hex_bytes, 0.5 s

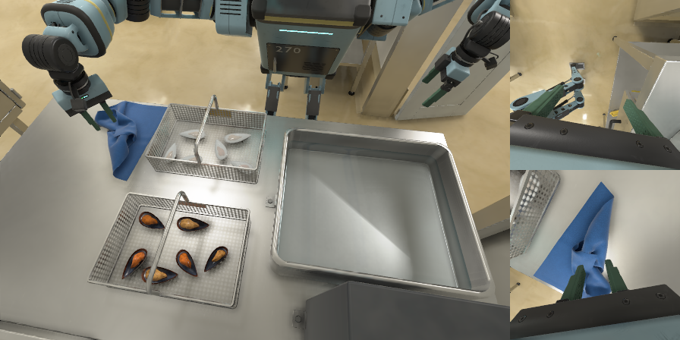R -435 518 483, 0 100 0, -75 0 -66, 37. L 560 559 645, -20 98 7, -33 0 -94, 110. Camera 1514, -1 85 52, 100 1 0

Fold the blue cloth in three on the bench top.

8317E28388067F870AA9F800800800800800800000
